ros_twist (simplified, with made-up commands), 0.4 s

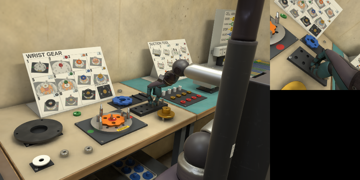R 456 -197 895, 6 0 -100, 100 7 6, 3, tips 15 37 124, 24 54 126, 6 55 125, -9 40 58, -21 41 52. Base. Camera -242 604 1338, 68 -65 -34, -68 -73 5

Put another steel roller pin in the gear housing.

twist: {linear: {x: -0.003, y: 0.007, z: 0.110}, angular: {x: 0.00, y: 0.00, z: 0.00}}
gripper: {position: 0.000}
thumb: {thumb_x: 0.000, thumb_y: 0.000, thumb_z: 0.000}
index: {index_x: 0.000, index_y: 0.000, index_z: 0.000}
middle: {middle_x: 0.000, middle_y: 0.000, middle_z: 0.000}
ring: {ring_x: -0.002, ring_y: 0.002, ring_z: -0.001}
little: {little_x: -0.001, little_y: 0.002, little_z: -0.002}
cmd_vel: {linear: {x: 0.000, y: 0.000}, angular: {z: 0.000}}
